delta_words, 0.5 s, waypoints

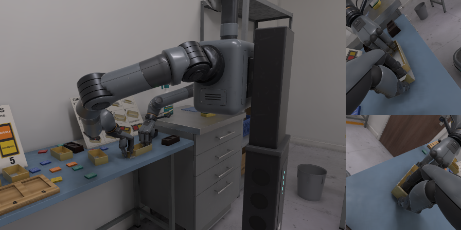R -136 411 1160, -1 100 -3, -43 -4 -90, 0, tips 17 41 123, 24 56 123, 6 52 124, -14 43 57. L -226 410 1038, -1 100 1, -58 0 -81, 0, tips 17 -41 123, 24 -54 124, 6 -54 124, -13 -41 59. Base. Camera 1229, 0 21 98, 100 2 0

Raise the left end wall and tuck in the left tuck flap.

R right 0 tipaway 0t502522490i499485493m500493497r500500500 L right 5 up 10 away 1 tipnear 3 cw 1 tipleft 2t501494498i500502499m500503498r500498497 B500500500
